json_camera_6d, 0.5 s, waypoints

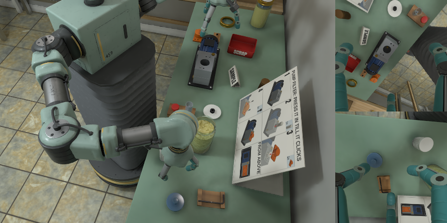R 26 175 807, -2 56 83, 64 -63 44, 73, tips 0 -51 147, 36 21 147, -36 21 147. L 178 -331 928, -2 57 82, -64 62 -45, 142, tips 0 82 147, 71 -41 147, -71 -41 147. Base. Camera 943, 2 -57 -82
{"right": {"position": [0.026, 0.175, 0.807], "rotation": [-0.768, -0.540, 0.345, 0.640, -0.626, 0.445], "gripper": 0.073, "thumb": [0.000, -0.051, 0.147], "index": [0.036, 0.021, 0.147], "middle": [-0.036, 0.021, 0.147]}, "left": {"position": [0.178, -0.331, 0.928], "rotation": [0.768, 0.536, -0.351, -0.641, 0.624, -0.447], "gripper": 0.142, "thumb": [0.000, 0.082, 0.147], "index": [0.071, -0.041, 0.147], "middle": [-0.071, -0.041, 0.147]}, "base": [0.000, 0.000, 0.000]}

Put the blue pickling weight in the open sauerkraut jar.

{"right": {"position": [0.028, 0.283, 0.839], "rotation": [-0.768, -0.536, 0.352, 0.641, -0.626, 0.444], "gripper": 0.040, "thumb": [0.000, -0.029, 0.147], "index": [0.022, 0.012, 0.147], "middle": [-0.022, 0.012, 0.147]}, "left": {"position": [0.178, -0.331, 0.928], "rotation": [0.768, 0.535, -0.353, -0.641, 0.626, -0.445], "gripper": 0.142, "thumb": [0.000, 0.082, 0.147], "index": [0.071, -0.041, 0.147], "middle": [-0.071, -0.041, 0.147]}, "base": [0.000, 0.000, -0.001]}
